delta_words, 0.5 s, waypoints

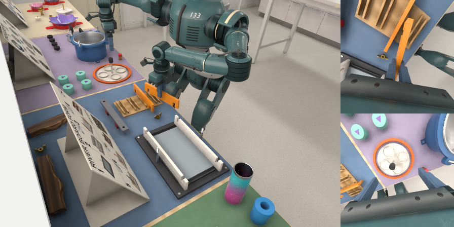R -292 562 1213, 0 100 0, -36 0 93, 110. L -9 637 887, 1 100 2, 64 -2 77, 9. Base. Camera 733, 3 65 76, 100 -5 0

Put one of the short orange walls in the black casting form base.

R right 0 tipaway 0 L right 68 up 32 near 171 tipnear 2 ccw 33 tipright 4 close 9 B500500500
